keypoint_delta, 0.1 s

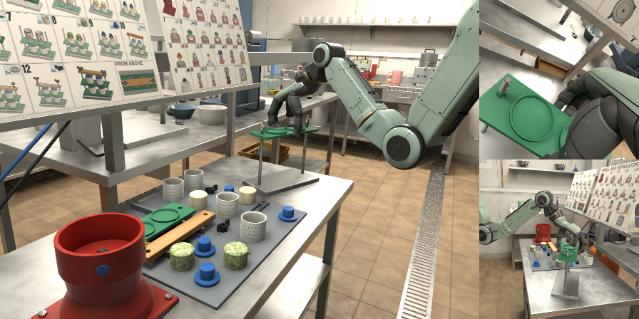R 154 252 1095, -1 100 -1, -61 0 79, 74, tips 20 7 149, 31 100 150, 8 100 149, -13 51 67. Base. Camera 442, 1 31 95, 100 -4 0

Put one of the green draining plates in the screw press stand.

R500534500491501512509500489t502530497i499485498m500486497r500499501 B500500500
